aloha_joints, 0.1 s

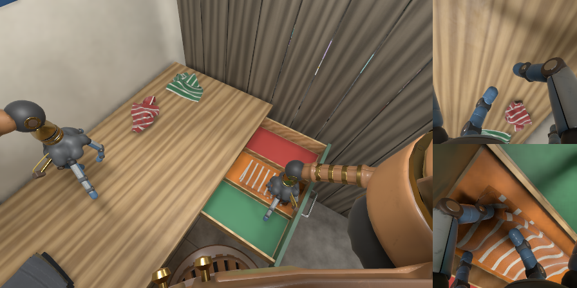R joints 86 64 -142 104 42 -54 7, 371 -408 711, 0 0 -100, 76 65 0, 42, tips 0 -37 177, 141 0 160, 0 24 178, -110 0 179. L joints 64 95 -116 116 84 -59 -27, 581 341 1040, 4 -8 -100, -21 98 -8, 44, tips 0 32 179, 146 0 157, 0 -31 179, -146 0 157. Torso joints 508. Base. Head -15 57. Camera 103 -18 1739, 52 -14 -84, -26 -97 0
[1.121, 1.663, -2.032, 2.022, 1.466, -1.032, -0.463, 0.22, 0.000, 0.032, 0.179, 0.146, 0.000, 0.157, 0.000, -0.031, 0.179, -0.146, 0.000, 0.157, 1.499, 1.114, -2.487, 1.820, 0.734, -0.948, 0.122, 0.21, 0.000, -0.037, 0.177, 0.141, 0.000, 0.160, 0.000, 0.024, 0.178, -0.110, 0.000, 0.179, 0.508, 0.000, 0.000, 0.000, -0.261, 0.995]

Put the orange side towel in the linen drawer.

[1.121, 1.663, -2.032, 2.022, 1.466, -1.032, -0.463, 0.23, 0.000, 0.032, 0.179, 0.146, 0.000, 0.158, 0.000, -0.032, 0.179, -0.146, 0.000, 0.157, 1.498, 1.118, -2.484, 1.826, 0.737, -0.952, 0.123, 0.25, 0.000, -0.044, 0.178, 0.140, 0.000, 0.160, 0.000, 0.023, 0.179, -0.110, 0.000, 0.179, 0.508, 0.000, 0.000, 0.000, -0.262, 0.995]
